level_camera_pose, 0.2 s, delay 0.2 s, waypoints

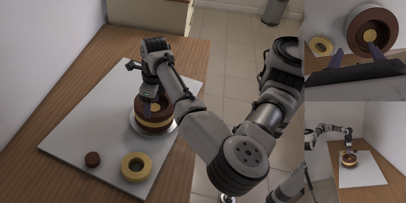R 18 591 553, 0 100 0, 33 0 94, 71. Base. Camera 732, 2 72 70, 100 -3 0
R504648388500600500533500594071 B500500500

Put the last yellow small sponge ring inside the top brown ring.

R498650365500600500533500594031 B499500500
